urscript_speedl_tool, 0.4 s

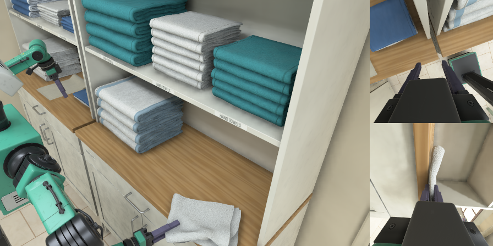R -28 800 606, 83 3 56, 4 -100 0, 10. L -572 626 1222, 23 97 12, 48 -1 -88, 55. Camera 810, 0 55 84, 100 0 0

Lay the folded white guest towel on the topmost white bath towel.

speedl(in_tool([0.011, 0.084, 0.018, 0.20, -0.04, 0.19]), a=5) # right
rq_move(240) # right
speedl(in_tool([0.000, 0.001, 0.000, 0.00, 0.00, 0.00]), a=5) # left
rq_move(80) # left
